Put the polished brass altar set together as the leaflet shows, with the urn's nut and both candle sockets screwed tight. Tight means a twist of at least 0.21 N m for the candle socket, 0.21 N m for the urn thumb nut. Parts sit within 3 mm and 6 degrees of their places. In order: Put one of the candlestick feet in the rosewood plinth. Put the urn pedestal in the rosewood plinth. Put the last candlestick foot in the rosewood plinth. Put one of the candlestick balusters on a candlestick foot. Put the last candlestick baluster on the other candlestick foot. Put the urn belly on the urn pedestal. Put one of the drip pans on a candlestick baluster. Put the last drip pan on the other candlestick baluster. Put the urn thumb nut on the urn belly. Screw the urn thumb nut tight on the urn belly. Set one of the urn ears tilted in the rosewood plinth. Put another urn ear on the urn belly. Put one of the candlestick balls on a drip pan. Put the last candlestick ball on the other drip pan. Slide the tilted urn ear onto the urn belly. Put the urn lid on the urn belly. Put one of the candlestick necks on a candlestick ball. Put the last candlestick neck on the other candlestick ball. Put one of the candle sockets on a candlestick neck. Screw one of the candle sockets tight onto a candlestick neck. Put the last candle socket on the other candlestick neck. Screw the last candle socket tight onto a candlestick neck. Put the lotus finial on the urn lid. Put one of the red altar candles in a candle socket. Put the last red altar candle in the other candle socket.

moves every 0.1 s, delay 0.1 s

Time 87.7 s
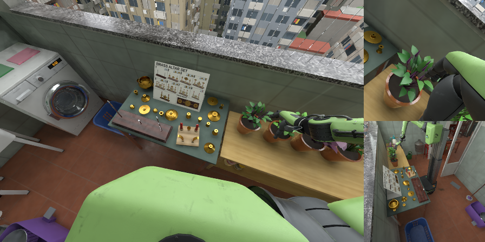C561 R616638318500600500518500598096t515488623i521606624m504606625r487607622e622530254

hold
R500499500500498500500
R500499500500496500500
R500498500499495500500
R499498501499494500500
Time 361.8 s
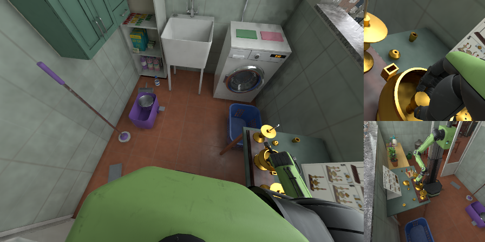C561 R629678285502600504599498514021t514528624i525564625m507564624r490543556e594611206

R499499502498520503500
R499499502499512502500t509543478
R499500502500505501500
hold
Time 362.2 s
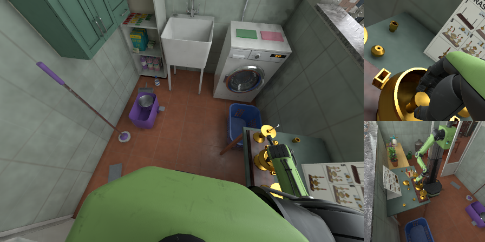C561 R629678284500600502600501490021t514528624i525563625m507564624r490543556e591615213

hold
Rt506534486i496485494m499488495
Rt502512497i499495499m500496499
Rt500499500i500501500m500501500
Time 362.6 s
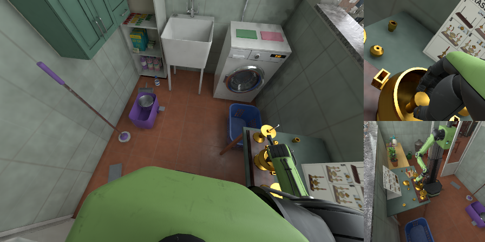C561 R629678285500600502599501489021t515527624i525564625m506564624r490543556e591615213

Rt500498500i501502500m500502500
Rt500497499i500503499m500504500
Rt500497499i500504499m500505500
Rt500496500i499504500m500507501r500498504
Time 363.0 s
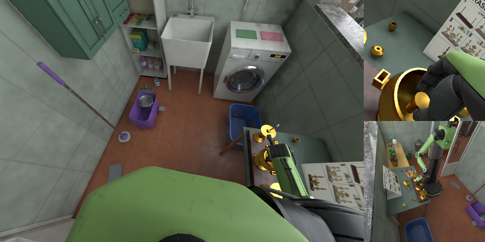C561 R629678285500600503599501490027t514524624i525566625m506566624r490543556e591615214

Rt501499501m500508502r500497506
R500500500500499500500i499501501m500508502r501497507
R500500499501494499500t501502500m500508502r500499506
R500500499502487498500m500507501
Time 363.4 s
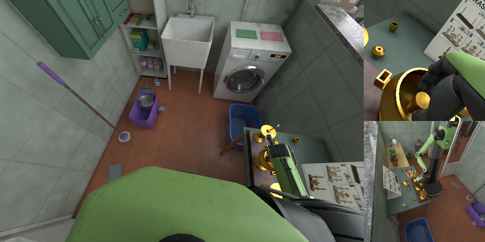C561 R628678285500600503600501491033t515522625i524570625m506571625r490540563e591615214

R500499499500473497500m500507501
R499499500497460495500r500501501
R498500500493454493500
R498502501490454491500m501504501
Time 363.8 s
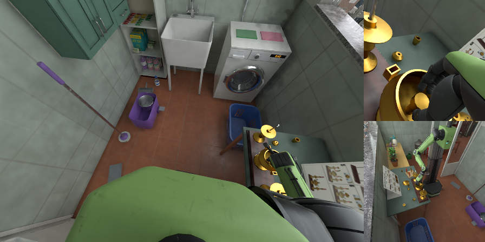C561 R628677285504600502594495533033t515524624i524570626m506575626r490540565e595610206

R498503502489454489500
R497503501490456487500m501502500
R498503500492462488500
R498504500495470490500t500504500i500495500m500497500
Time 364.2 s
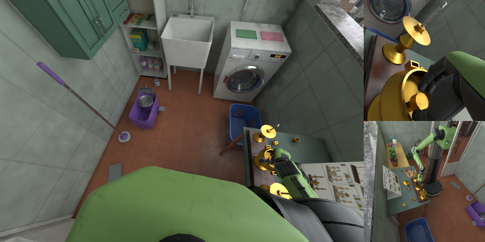C561 R628678285522597495555492583033t515524624i524570626m507575626r490541566e599603200

R499503500498482495500i500494500m500495500
R499501500499493498500t500501500i500494500
Rt500499500i500494500m500495500
Ri499499500m500495500
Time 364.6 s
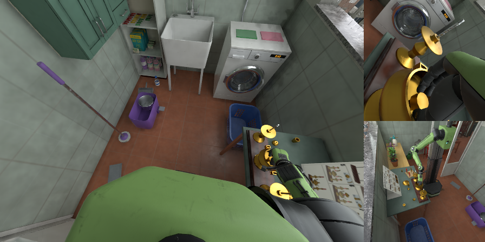C561 R628678286530595497535491593028t515524625i524565626m507570625r490541566e600600198

Rm500495500
R500501499500502501500m500495500
R500501499502512504500m500495500
R501500500504523508500t500509498i500494498m500496498
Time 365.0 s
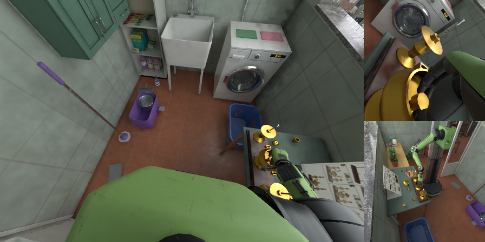C561 R628678286529596497538492592026t515523625i523565626m507565626r490541566e600601198

R502499500505528509500t502525493i498486496m499489495r500500498
R502500499505529509500t504539484i497479492m499481490r500500497
R502499499506527508500t505542480i496478491m499479489
R502499499506523507500t506542480i496477490m499478489r500500497
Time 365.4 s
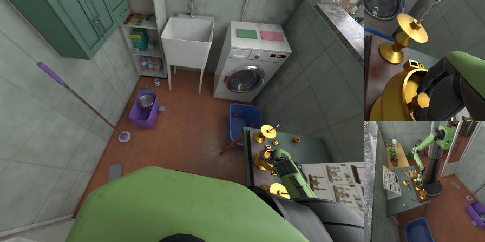C561 R628678285515599496571493570021t515527624i524562625m507564625r490541564e598604200

R501499499504514504500r500500497
hold
R499499499500501500500r500501497
hold
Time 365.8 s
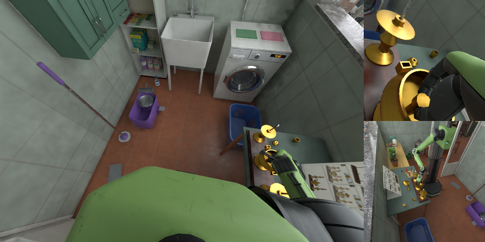C561 R628678285509600499583493556021t513527624i521562625m510564625r490541560e597606202

hold
R501499498502510502500t508542479r500501497
R502499498505520504500
R501499498505524505500
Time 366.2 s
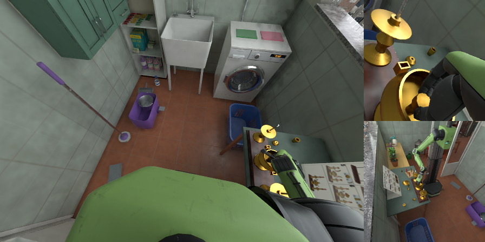C561 R628678285507600500588494548021t514526624i520563625m509564625r490542557e596607203

R501499499504521504500
R500499499503513502500
hold
hold
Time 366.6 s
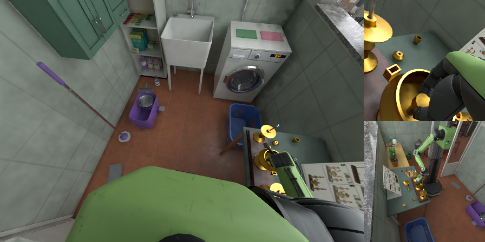C561 R629678285503600504597497524022t515526624i520562625m509563624r490542556e594610206

R499499499501510501500
R499499499501521503500
R499499500500524503500
R498499500498521503500
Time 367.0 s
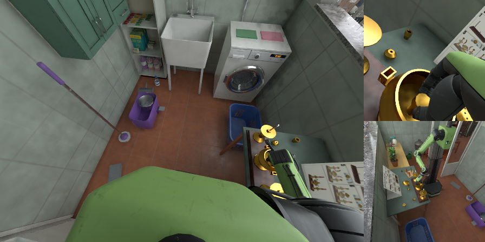C561 R629678285501600504600499505022t515526624i519562625m509563624r490542556e593612208

R498499500498513502500
hold
Rt505544478m496480491r500501500
hold
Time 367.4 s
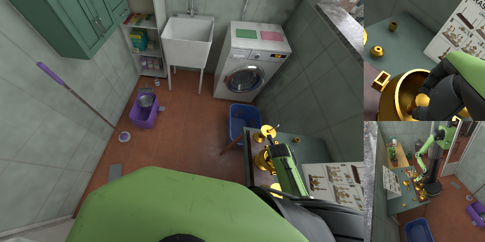C561 R629678285500600502599501490022t516525624i519562625m508562624r490542556e591615214

Rt502534487i502480492m499486494
Rt500512497i503492498m505496498r500499500
Rt498499500i501501500m507503501r500499500
Rt496498500i498502500m503504500
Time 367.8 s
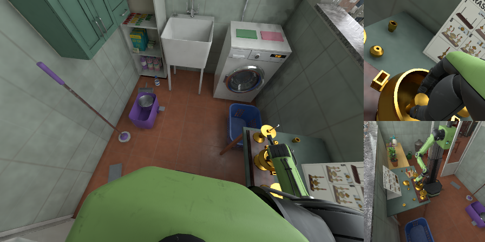C561 R629678285500600502599500490022t520525625i521563626m506561624r490543556e591615214

Rt496497500i498503500m502505500
Rt498496500i499503500m501505500
Rt499497499i501504499m501507500r500499504
Rt499500500m500507501r500498506
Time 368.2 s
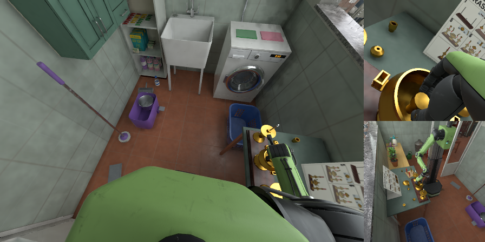C561 R629678285500600502599501490030t516521625i520567626m508566624r490542556e591615214

R500501501500499500500t499502500i501502500m499507501r500498508
R500500501501494499500t499503500i501501500m499507501
R500500500502487498500m499507502r500500504
R500499499500473497500i503500500m499506502
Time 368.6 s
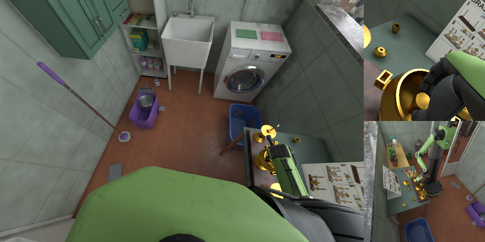C561 R629678285500600504600500495032t515523624i521570625m507570624r490540564e592615213

R500499500497461495500
R499500501493455493500
R498502501491454491500
R498503502489454489500
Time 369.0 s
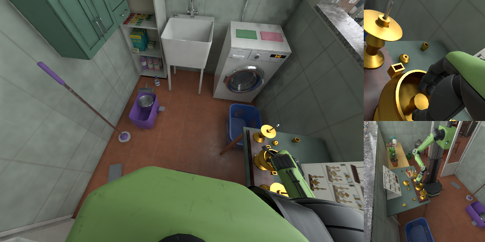C561 R629677286508600499588494548033t515523624i524570625m506573626r490540566e596608204

R497503501490455487500
R498503501492461488500m501502500
R498504500495470491500t500504500i500496500m501497500
R499503500498483495500i500495500m501495500
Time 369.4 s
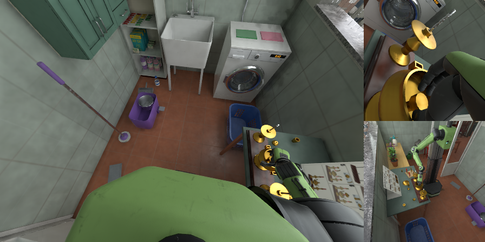C561 R629678286527596496545491589032t515523624i524570625m506571626r490540566e600602200

R499501500499493498500t500499500m500495500
Rt500499500i500495500m500494499
Ri500495500m500494500
Ri500495500m500494500
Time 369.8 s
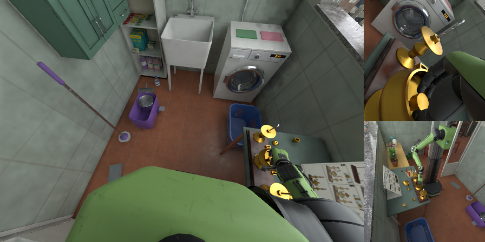C561 R628678286530595497535491593027t515522624i524564625m506566625r490540566e600601198

R500501499500502501500i499500500m500495500
R501501500502512504500t501510498i499496498m500497498
R502500500503523508500t502527492i498488495m499489494r500500498
R502499500505528509500t505540483i497480492m499482490r500500497
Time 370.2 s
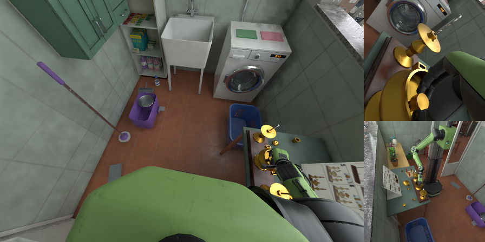C561 R628679286526597496546491588024t515524624i524562625m506563626r490540566e600601199

R502499500506529509500t504534487i497482494m499484492
R502499500506527508500t505530489i497484494m499485493r500500497
R501499500506523506500i497484494r500500497
R501499500504514504500t507534487i497482493m500483493
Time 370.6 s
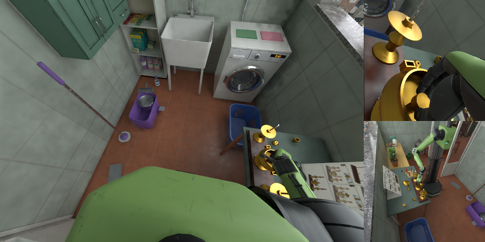C561 R629679286512599497577493563021t513526624i524561625m505562625r490540562e597605201

Rt508538484i496480492m500482492r500501497
Rt509542480i496478490m500480490
Rr500501497
hold
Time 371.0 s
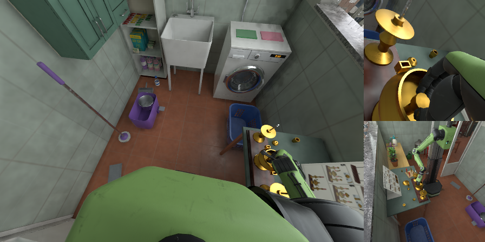C561 R629679285510600498583493556021t514526624i526561625m510562625r490541559e597606202

Ri493480491r500501498
R498499501501505501500
R498499499504515504500
R499499498506522505500t510542480i493479491m494479489r500501499
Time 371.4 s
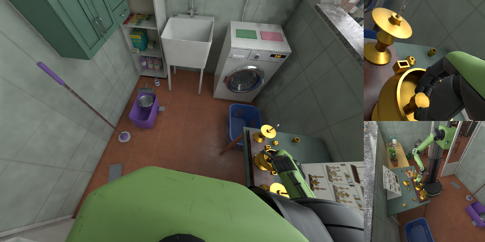C561 R629678285508600499586494551020t512526624i526560625m511563625r490542556e597607203

R499499498506525505500
R499499499504525504500
R498499499503523503500
R498499500502517502500
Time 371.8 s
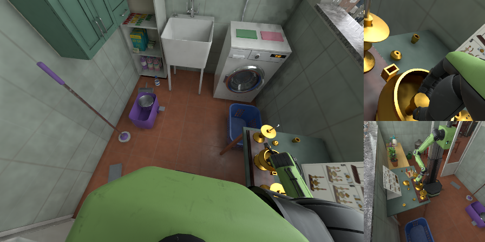C561 R629678285502600504598497518022t515525624i521562626m509562624r490543556e594610206

hold
hold
R497499501500500500500
hold
hold
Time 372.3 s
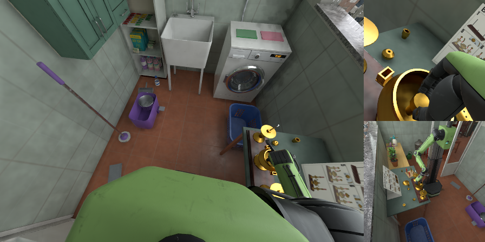C561 R629678285501600505600498508022t515525624i521562626m509562624r490543555e593612208

Rt505524493i500488496m497489496
Rt501500500i500499500m500499500
Rt500499500i500502500m501502500
R497500500t500498500i499503500m501503500
Rt500497499i499503499m501504499
Rt500496500i499505500m500505500r500499502
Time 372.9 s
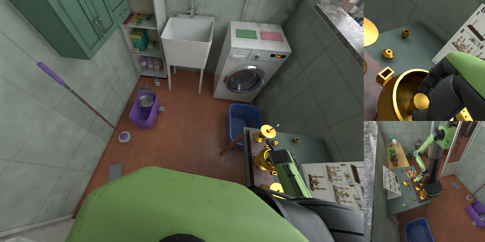C561 R629678285501600505600498508027t515523625i521565626m509564625r490543555e593612208

Rt500499500i501504500m499506501r500499505
Rt500502500m499503501r500499505
R500500500499497500500m499502501r500499505
R500500501499490499500t500503500i501500500m499501501r500499505
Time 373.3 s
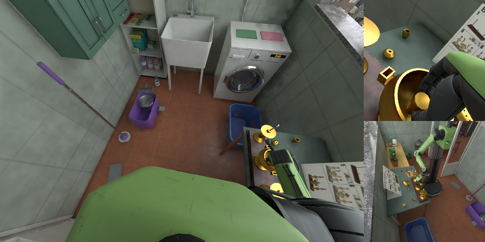C561 R629678285501600505600498508033t515521624i522569626m508569625r490542560e593612208

R500499502497477497500i502500499m498502500r500499505
R499498502493462493500m498502500r500499504
R497499501490451490500i501500500
R496502501488448487500
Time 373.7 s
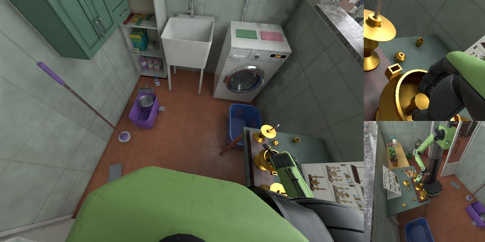C561 R629677285506600500592495539031t515523624i524569625m506569625r490541565e596608204

R497503500489452486500m501500500
R498503500492461488500
R498502500496473491500t500505500i500494500m501496500
hold
